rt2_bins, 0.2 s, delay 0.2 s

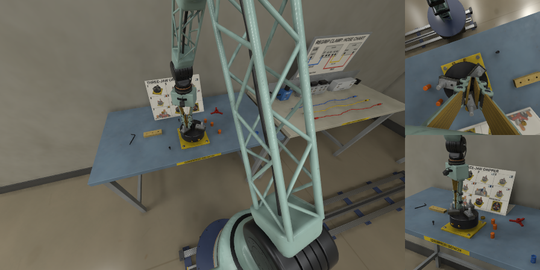R 697 119 145, 0 0 -100, 44 90 0, 11. Camera 56 189 745, 65 -17 -74, -26 -97 0

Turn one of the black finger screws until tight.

0 129 129 126 127 129 140 255
